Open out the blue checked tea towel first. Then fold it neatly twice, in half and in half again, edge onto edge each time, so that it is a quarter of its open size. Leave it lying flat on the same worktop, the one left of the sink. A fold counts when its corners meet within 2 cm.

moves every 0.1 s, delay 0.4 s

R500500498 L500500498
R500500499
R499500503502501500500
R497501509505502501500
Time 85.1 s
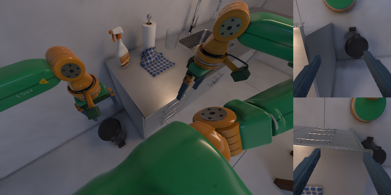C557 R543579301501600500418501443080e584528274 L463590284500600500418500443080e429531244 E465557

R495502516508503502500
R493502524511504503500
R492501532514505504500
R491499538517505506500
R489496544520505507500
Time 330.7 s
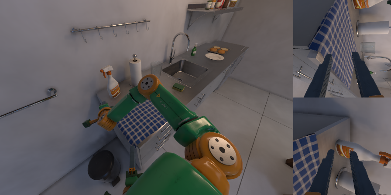C545 R442610339460550577477414545029e506552306 L486625282488534593496406534037e456607192 E458545

R500506499e499506499 L500506499e500505501
R500513498e499514499 L500513499e500513501
R500520498e499521500 L501520499e500520501
R500526499e499526499 L501526499e500522501
R501527500e499526499 L500527499e500522500
R501523499e499523500 L500523499e500522500
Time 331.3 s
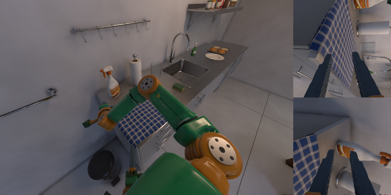C545 R442610339460550577477414545029e506552306 L486625282488534593496406534037e456607192 E458545

R501520498e500522500 L500521499e500522500
R501520498e500522500 L501521499e500522501
R501521499e499522500 L501522498e500522501
R500519499e499521500 L500519499e500522501
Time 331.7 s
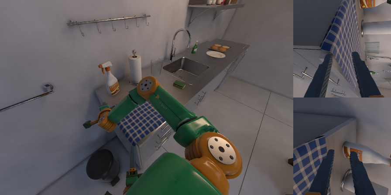C545 R442612339460550577477414545029e506553305 L486627282488534593496406534037e456607192 E458545

R500513499e500517500 L500514499e500520501
L500506499
R501501499501500500500
R501500499
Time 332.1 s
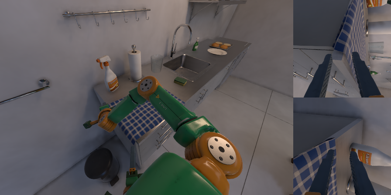C545 R442612339460550577477414545029e506553306 L486627282488534593496406534037e456607192 E458545

hold
R500500499
L500501501501499500507
L498504506505498499500
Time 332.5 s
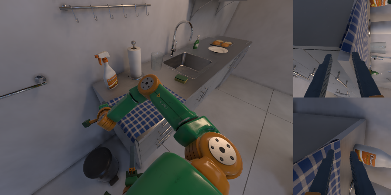C545 R442610339460550577477413545029e506552306 L486625282488534593496406534037e456607192 E458545

L496506511509497499507
L496507514510497499500
L496506515508498499500
L496504515
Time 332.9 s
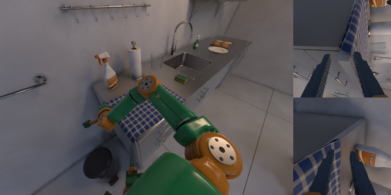C545 R442610339460550577477413544029e506552306 L486625283487533593495406533044e456607192 E458545

L496502514
L497501514500500500500
L498501514
L498500513
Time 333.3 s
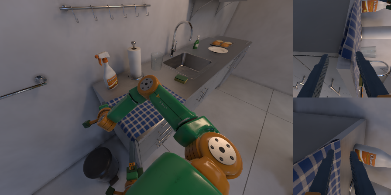C545 R442610339460550577477413544029e506552306 L483628289484521596493402520050e458608195 E458545

L498500512
L498500510
L499500508
hold
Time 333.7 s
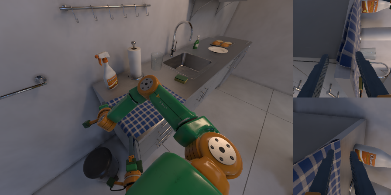C545 R442610339460550577477413544029e506552305 L482628296484521596493402520050e458608200 E458545

L500500500
hold
hold
L499498499500500500493
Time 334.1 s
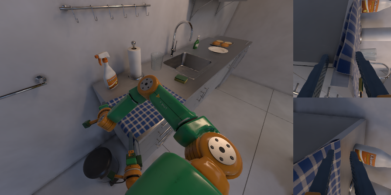C545 R442610339460550577477413544029e506552305 L481629300484521596493402520050e459608203 E458545

L499496499
L500495498500500500493
L500496498
L500496498501500500493
L499495498
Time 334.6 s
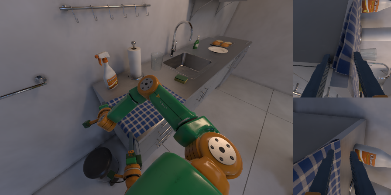C545 R442610339460550577477413544029e506552305 L481628300484521596493402521043e459608203 E458545

L499495498500500500493
L500495498
L500497498500500500493
hold
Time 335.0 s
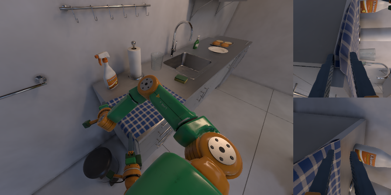C545 R442610339460550577477413544029e506552305 L481626300484521596493402520029e458608203 E458545

L500500499501500500496
L500500499501500500494
hold
L500500499
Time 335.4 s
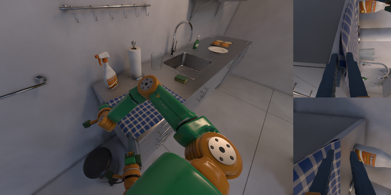C545 R442610339460550577477413544029e506552305 L481625299484522596493402521015e458608202 E458545

L500500499500500500495
L500500499500500500504
L501500499499500500497
hold
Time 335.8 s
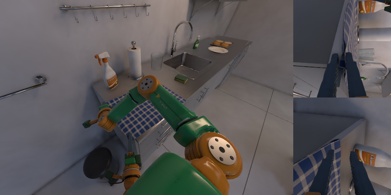C545 R442610339460550577477413544029e506552305 L481625299484521597493402520013e458608202 E458545

hold
hold
hold
R498501498500501500500 L499502497
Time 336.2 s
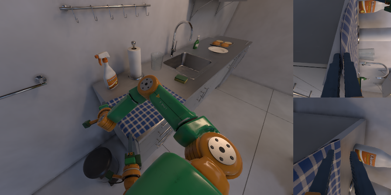C545 R442610339460550577477413544029e506552306 L481624299484521596493402520003e458608203 E458545

R496503497500502500503 L499502495
R495504497501503500500 L498502494499501500500
R494505496501503501500 L497501494
R493506495501503501500 L497500494499501500500
R494506495501503500505 L498500494499501500500
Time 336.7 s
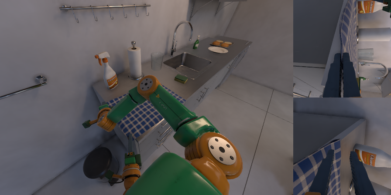C545 R442610339460550577477413544029e505552305 L481624299484520597493402519003e457608203 E458545

R494505495500503500500 L498499493499502500500
R493505495500503501500 L498499493
R493505495501503501500 L497498494500501500500
R494505495501502500503 L497498494500501500500
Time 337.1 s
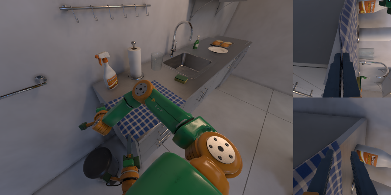C545 R439612338464549579480413544032e501555302 L480624297485522597493402521003e456607201 E458545

R496504496501502500500 L498499495500501500500
R497503496 L499499496500501500500
R498502497500501501500
L500500499
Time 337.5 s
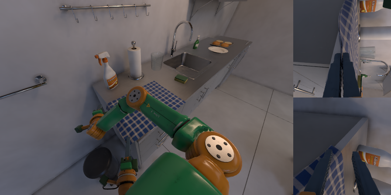C545 R436615336467548582482412544037e497559298 L479624295487523597494403522003e453607198 E458545

hold
hold
hold
hold
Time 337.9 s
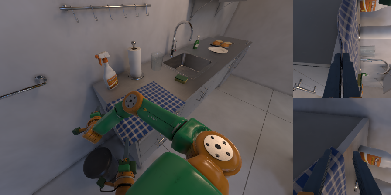C545 R435616335469547583483412544040e494561296 L478623293489523597494403522003e452607197 E458545

R502499499 L501500499
R502499500
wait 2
L501500499
hold
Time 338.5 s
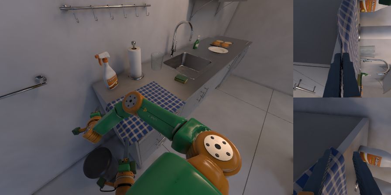C545 R435616335469547583484412544040e494561296 L478624293489523597494403522003e452607197 E458545

R501501499 L501499499
R501505499e499505499 Le496504504
R501510499e499511499 Le495510504
R500513499e500515500 L500499500e496514503
R500515499e500517500 L500499500e498516503
R501515499e500517500 Le498516503
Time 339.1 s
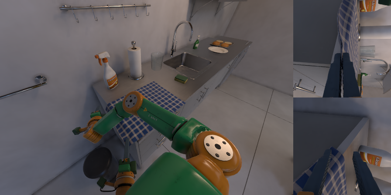C545 R435617335469547583484412544040e495561296 L478623293488523597494403522003e452607197 E458545

R501514499e500514500 Le499514503
R501510499e500510500 L501500500e499510502
Le499505502
hold
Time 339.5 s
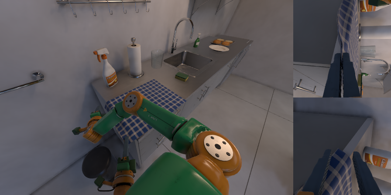C545 R435616335469547583484412544040e494560296 L478617293489523597494403523003e450605198 E458545

hold
hold
hold
R500504504502502498523
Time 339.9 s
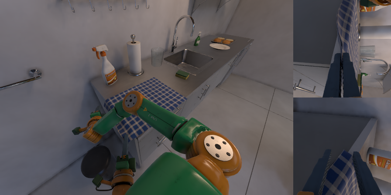C545 R435616335469547583484412544040e494560296 L478613294489523597494403522003e450606199 E458545

R499507509504505496540
R499508511504506496500 L500500499
R499506511503505496500
R500503512503504497500
R502501513502503497500
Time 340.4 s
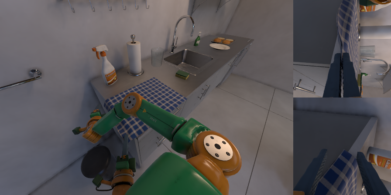C545 R435617337472546584483411543066e494561295 L478613294489523597494403522003e450606199 E458545

R504500515501502498500
R505500515501501499500
R506500515501501499500
R506499514501501499500
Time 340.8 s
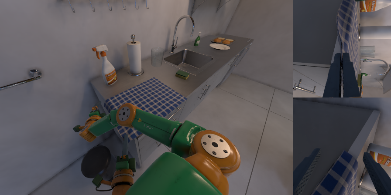C545 R435619342481543588481410540080e490567289 L478613294489523597494403522003e450606199 E458545

R505499512501501499500
R504499510501501499500
R503499505
hold
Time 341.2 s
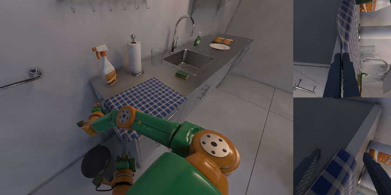C545 R436620349484543589480410539080e490569288 L478613293489523597494403522003e450606199 E458545

hold
hold
R501497498500500500493
R501494497
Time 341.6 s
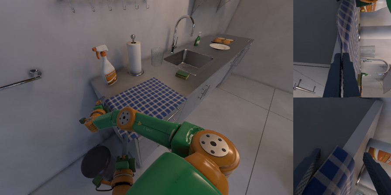C545 R437619352485542589479410539080e490570287 L478613293489523597494403522003e450606199 E458545

R500492496500500500493
R500491496500500500493
R499492495500500500493
R499493495500500500493
R499495495500500500493
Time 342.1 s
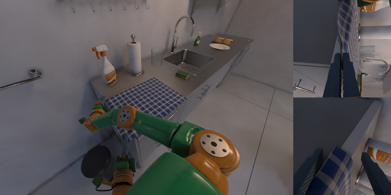C545 R437618352485542589479410539069e490569288 L478613293489523597494403522003e450606199 E458545

R500496495500500500493
R500497495501500500493
R500498496501500500493
R500499498500500500493
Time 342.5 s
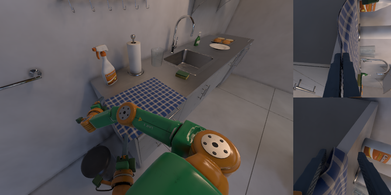C545 R436615350485543589479410539055e490566289 L478613293489523597494403522003e450606199 E458545

R501499499500500500493
R501499499500500500493
R501499499500500500493
R501499499500500500493
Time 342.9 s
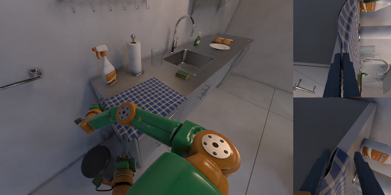C545 R436614349485542589479410539041e490566289 L478613293489523597494403522003e450606199 E458545

R501500499500500500493
R501500499500500500493
R501500499500500501493
R501499499500500501493
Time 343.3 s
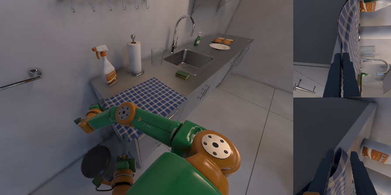C545 R436614349485542589479410539027e490566289 L478613293489523597494403522003e450606199 E458545

R502499499500500500493
R502499499500500500495
R501499499500500500497
R501499499500500500497
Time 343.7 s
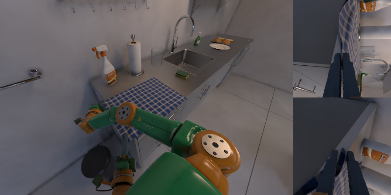C545 R436614349485542589479410539013e490566289 L478613293489523597494403522003e450606199 E458545

R501500499
hold
hold
hold
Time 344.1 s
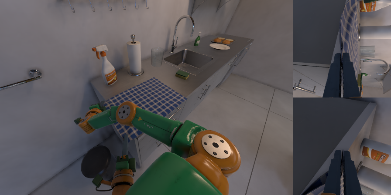C545 R436614349485542589479410539003e490566289 L478613293489523597494403522003e450606199 E458545

R497496498499500504504 L495498497498503503500
R492493497498500509500 L489495496497507507500
R489491495497500513500 L484492495496510509500
R487491495497500514500 L481492494495511510500
R487489495496501515500 L481491494495512511500
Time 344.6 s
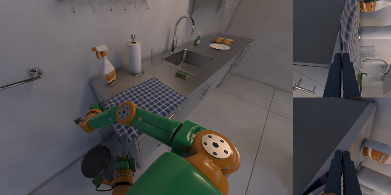C545 R436614349485543589480410539003e490566289 L478613293489523597494403523003e450606199 E458545

R487488496495501516500 L481490494496512511500
R488488496495500515500 L481490495497511511500
R489488497494499514500 L482490496497509511500
R489488499494499514500 L482489496498508511500
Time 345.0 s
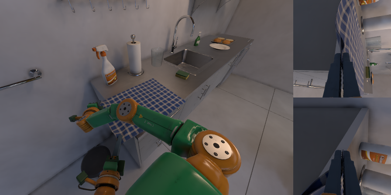C545 R431611347477543587496410543003e490564290 L471610291500529596511405529003e438601198 E458545

R489488500494499514500 L482488496498508510500
R488488500493499513500 L481488497498508509500
R489487501493498512500 L480487498499508509500
R489486502493498512500 L481486498499507510500
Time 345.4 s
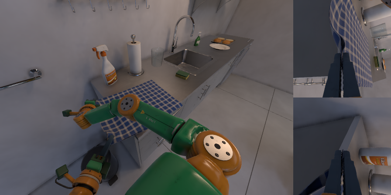C545 R425606346468544584515415551003e492561293 L463606289510535593530410530003e424589196 E458545

R490486502492498512500 L483485499500506510500
R493485502492499511500 L487485500501506509500
R495484503493500510500 L490484502501505508500
R497482504493501510500 L493482504501505509500
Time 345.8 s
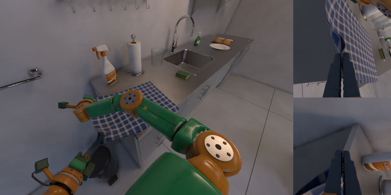C545 R420601347458546578529425559003e493559295 L455601288516539591546416528003e416576193 E458545

R498481504493501511500 L495481505502505510500
R500478505493502511500 L497479504503505510500
R502476506493502510500 L498476504503505510500
R503474507493502510500 L498475504503505510500
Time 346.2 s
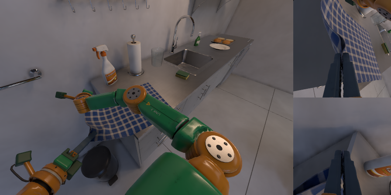C545 R416595348451547573539437567003e495556297 L449594288518541589558422524003e413565191 E458545

R503475507493502509500 L498475504503505509500
R503476506493502508500e505488502 L498475504503505509500
R504477506494502508500 L498477503502504509500
R504480505495502507500 L498480503502503507500
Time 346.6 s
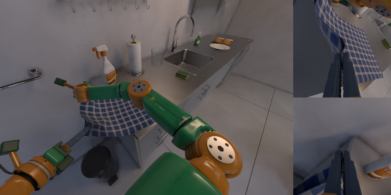C545 R416586350445547569549451572003e498553300 L448585290519541589571431517003e412557192 E458545

R503483504496502506500 L499484502502503506500
R502490502497501504500 L500490501
hold
hold
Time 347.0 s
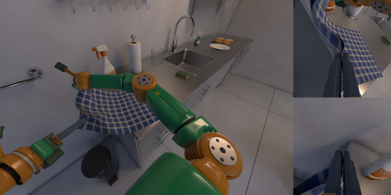C545 R417576353442547566556465575003e501548302 L446575292519541589580441510003e412548193 E458545

hold
hold
hold
R503500498 L502500500
hold
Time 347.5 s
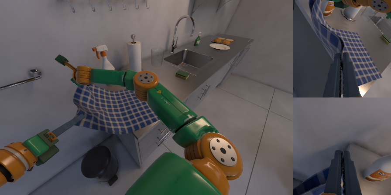C545 R417573354440547565558470575003e502547302 L446572292520541589582443507003e412545193 E458545

L502500499
hold
hold
R505491498497503503500 L504491499501502504500
R510483497495506505500 L507483499502504508500
